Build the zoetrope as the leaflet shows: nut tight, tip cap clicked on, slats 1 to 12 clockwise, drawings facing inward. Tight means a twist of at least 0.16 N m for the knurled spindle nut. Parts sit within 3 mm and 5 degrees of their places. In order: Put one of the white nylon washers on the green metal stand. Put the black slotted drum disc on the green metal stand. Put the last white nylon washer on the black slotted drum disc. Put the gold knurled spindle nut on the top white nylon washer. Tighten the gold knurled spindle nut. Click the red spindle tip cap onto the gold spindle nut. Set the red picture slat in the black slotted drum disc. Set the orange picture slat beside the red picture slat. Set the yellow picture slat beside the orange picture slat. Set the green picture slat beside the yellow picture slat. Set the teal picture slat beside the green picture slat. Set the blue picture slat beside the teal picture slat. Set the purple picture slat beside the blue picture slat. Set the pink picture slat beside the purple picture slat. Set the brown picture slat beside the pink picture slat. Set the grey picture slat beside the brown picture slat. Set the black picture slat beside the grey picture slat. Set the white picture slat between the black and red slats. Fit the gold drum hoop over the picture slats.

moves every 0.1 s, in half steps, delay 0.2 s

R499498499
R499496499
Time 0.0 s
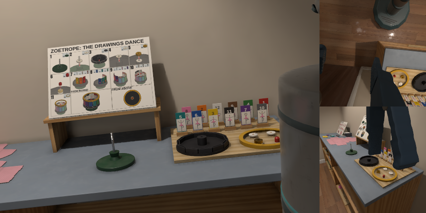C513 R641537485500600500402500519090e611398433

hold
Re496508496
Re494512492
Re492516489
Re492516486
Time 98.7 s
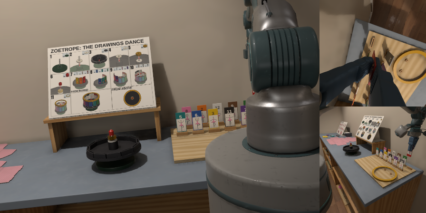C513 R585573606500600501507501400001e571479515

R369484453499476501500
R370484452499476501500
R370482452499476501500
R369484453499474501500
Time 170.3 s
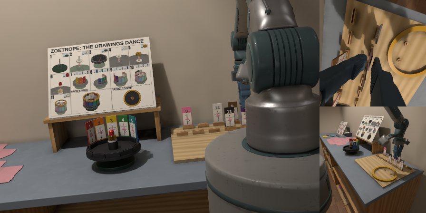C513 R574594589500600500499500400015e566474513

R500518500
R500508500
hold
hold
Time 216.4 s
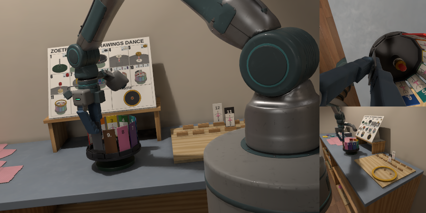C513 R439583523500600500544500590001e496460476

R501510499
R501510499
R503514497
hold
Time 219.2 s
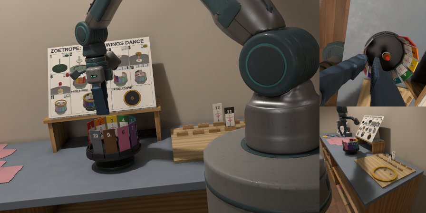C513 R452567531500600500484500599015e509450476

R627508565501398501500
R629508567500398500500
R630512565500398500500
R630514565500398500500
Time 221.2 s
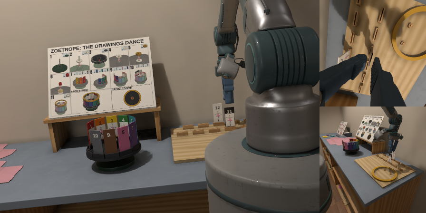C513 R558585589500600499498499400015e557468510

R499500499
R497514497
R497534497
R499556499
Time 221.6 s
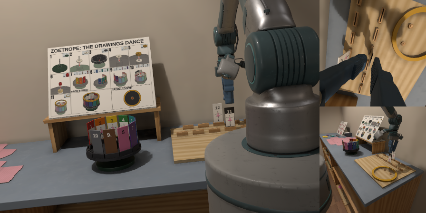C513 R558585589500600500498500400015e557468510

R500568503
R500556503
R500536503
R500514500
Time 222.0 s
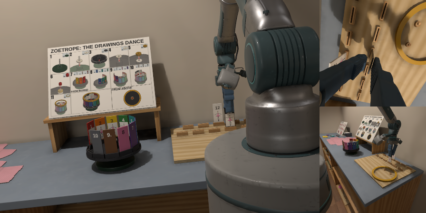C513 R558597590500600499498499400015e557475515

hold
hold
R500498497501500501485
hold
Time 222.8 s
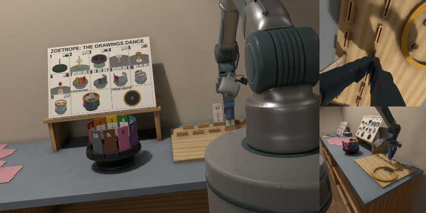C513 R558601590500600500498500400001e557477515

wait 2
R500492497
R500488497
R500482497
R500480497
R500478497
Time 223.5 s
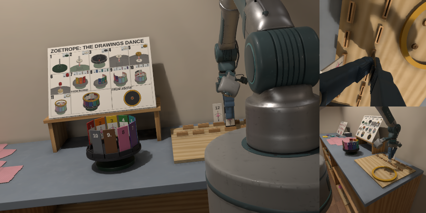C513 R558600590500600500498500400001e557476515

R499476499
R500460500
R500444500
R501424499
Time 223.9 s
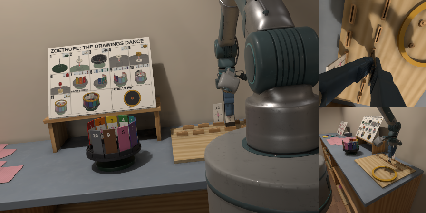C513 R558595590500600500498500400001e557473513

R500412497
R500418497
R499438499
R500466500
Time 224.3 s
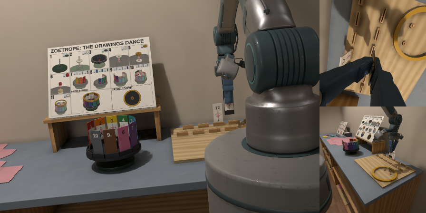C513 R558580590500600500498500400001e557465508

hold
hold
hold
hold
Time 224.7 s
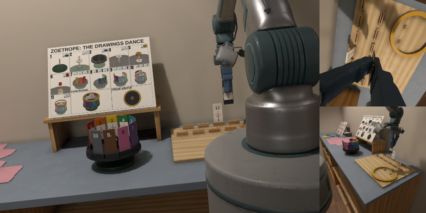C513 R558574590500600500498500400001e557463507

hold
hold
R497498497
hold
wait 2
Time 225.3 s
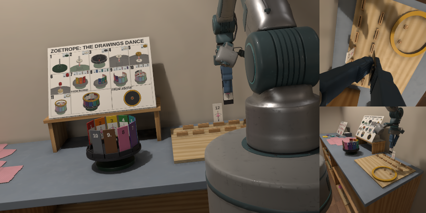C513 R558574590500600500498500400001e557463507

R486492492501494499500
R469488483501486499500
R436478467500472500500
R408472456497460500500
R388466448499452499500
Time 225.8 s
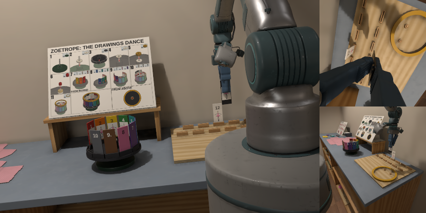C513 R553573588500600501505501400001e554460504

R378464443500448500500
R376464441499446501500
R376464441499446501500
R377466442499448501500
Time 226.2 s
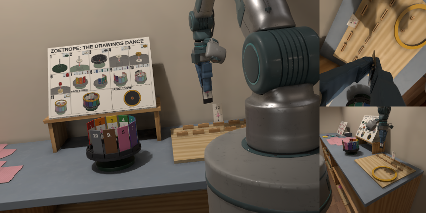C513 R530566577501600501539501408001e542452495

R377464442499448501500
R377468442499446501500
R376472441499446501500
R376476441499446501500
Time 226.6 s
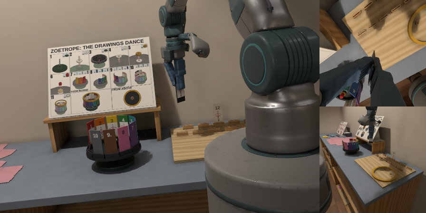C513 R505560565501600501571500429001e532447487

R374480442499446501500
R374484442499446501500
R374490439499446501500
R373492441500446503500
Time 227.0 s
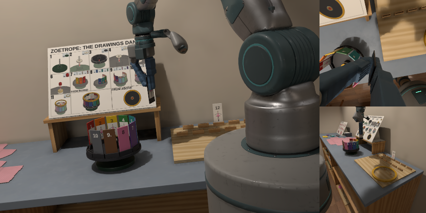C513 R478556553501600500592499462001e520447481

R374496439500448503500
R374498439500448503500
R377502442499446501500
R390526449499444501500
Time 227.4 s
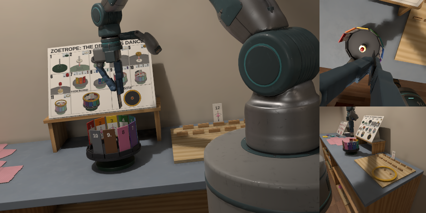C513 R452555541501600500600499499001e508451476

R411554456499442501500
R449582475500446503500
R482596490500454503500
R501594499500472503500
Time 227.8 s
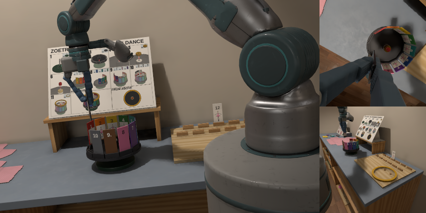C513 R431562531502600500592499539001e496460476

R504578499500488503500
R504552499
R504530499501500501500
R503512500
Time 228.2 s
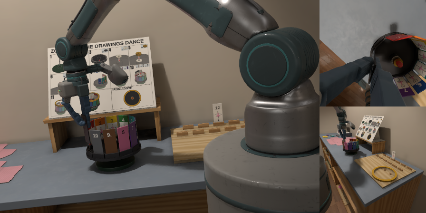C513 R430581531501600499583500555001e492467479

hold
hold
hold
hold
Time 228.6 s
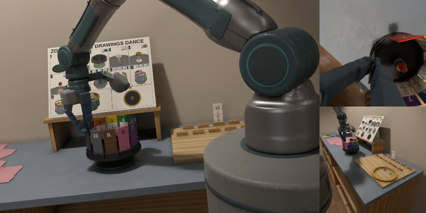C513 R430583531500600500584500555001e491467480

R503496497
hold
R504496499
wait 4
R501500499
R501502499
R501506499
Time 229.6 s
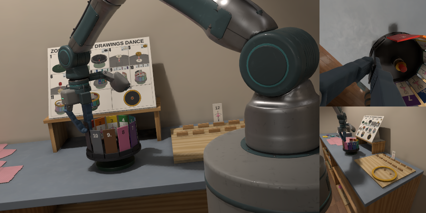C513 R430583531500600500584500555001e491467480

R500508497
R503512497
R503508497
hold
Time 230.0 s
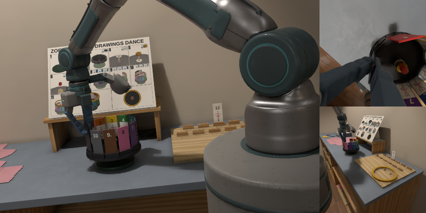C513 R430586531500600500584500555001e491469480

hold
hold
R501502499
R501508499
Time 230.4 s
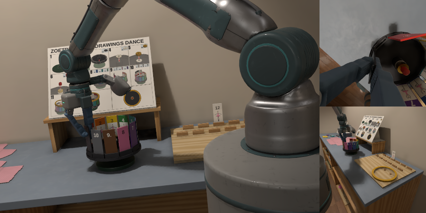C513 R430587531500600500584500555001e491469480

R501510499
R501506499500500500514
R503502497500500500509
hold
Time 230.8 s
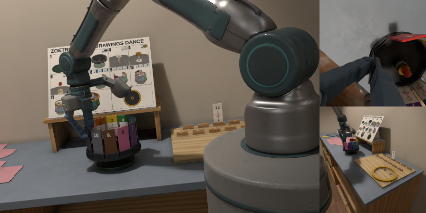C513 R430589531500600500584500555001e490470481

hold
R501494499
R503482500
R504462501
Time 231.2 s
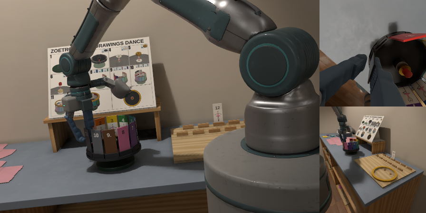C513 R430589531500600500584500555015e490470481

R506432500
R507410501500506500500
R527402516501530501500
R555416533500552500500
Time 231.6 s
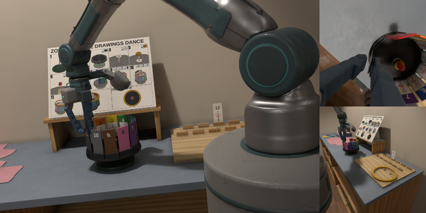C513 R431577531500600500584500554015e494464479

R588452554500560500500
R607490565499558499500
R616510571499556499500
R617512572501556499500
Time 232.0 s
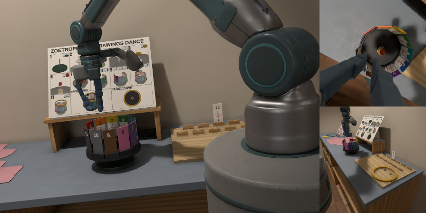C513 R446567541500600500598500518015e504457481

R616510571501556499500
R616508571501556499500
R617510572501554499500
R617512572501554499500
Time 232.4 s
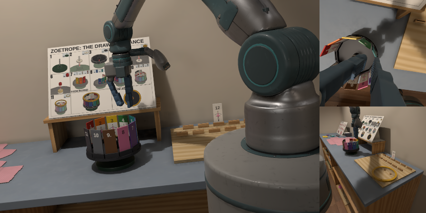C513 R470569557500600500597500477015e515456489

R617514572500556500500
R616514571500556500500
R616514571501556499500
R616516571501554499500
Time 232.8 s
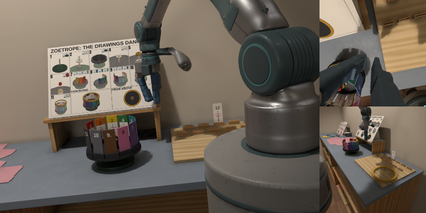C513 R494573572499600500581500441015e526459497

R616520571501554499500
R616522571501554499500
R615522572501556499500
R613520571501556499500
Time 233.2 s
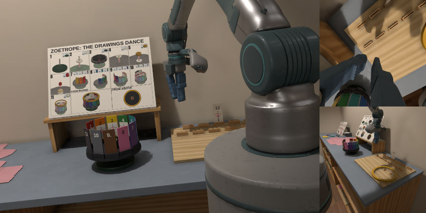C513 R517577588500600500552500414015e537466507

R609520567501552499500
R600518561501546499500
R583516550503540500500
R565512540503532500500
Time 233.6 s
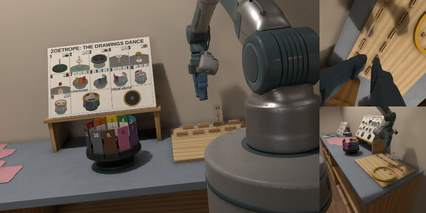C513 R539582602500600499516499401015e548478516

R542506525501520499500
R527502516501512499500
R511500506
hold
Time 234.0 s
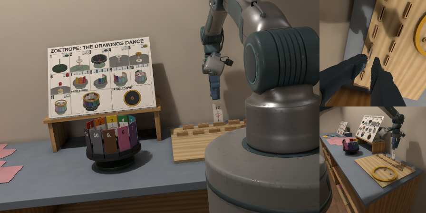C513 R549584609500600499499499400015e553486520

hold
hold
R500498497
hold
hold
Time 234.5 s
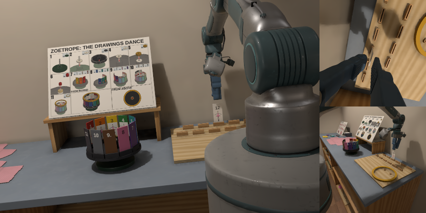C513 R550584609500600500499500400015e553486520

R499498496
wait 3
R500516497
R499538499
R500562500
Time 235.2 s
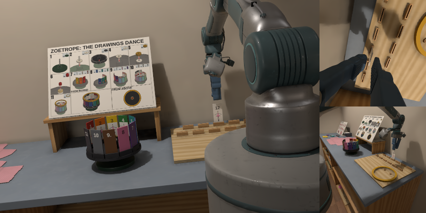C513 R550584609500600500499500400015e553486520

R500568503
R501556501
R501534501
R500514500
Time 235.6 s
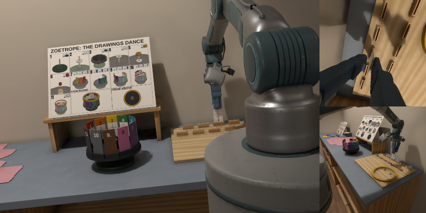C513 R549597610500600500499500400015e553494523

hold
hold
R500496497500500500485
hold
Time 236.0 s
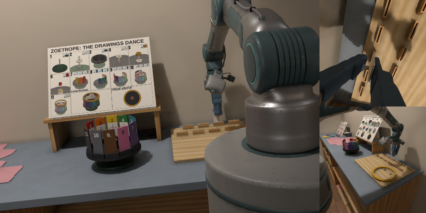C513 R549601610500600500499500400015e553496523

hold
hold
hold
hold
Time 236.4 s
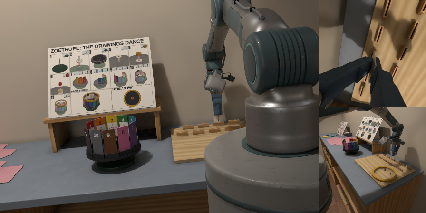C513 R549601610500600500499500400001e553496523

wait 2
R500492497
R501488499
R501482499
R500480497
